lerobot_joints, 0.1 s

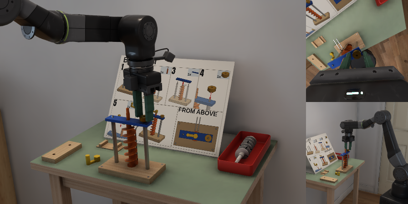R joints -3 35 64 0 81 -167, 618 -32 180, 0 0 -100, -17 -99 0, 38. Torso joints 346. Camera -67 -748 531, 68 67 -31, 69 -72 -5
{"j1.pos": -3.3, "j2.pos": 34.8, "j3.pos": 63.7, "j4.pos": 0.1, "j5.pos": 81.4, "j6.pos": -167.1, "grip.pos": 35, "t1.pos": 345.9}

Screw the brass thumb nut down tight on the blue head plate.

{"j1.pos": -3.3, "j2.pos": 34.9, "j3.pos": 63.7, "j4.pos": 0.1, "j5.pos": 81.4, "j6.pos": -167.0, "grip.pos": 0, "t1.pos": 345.9}
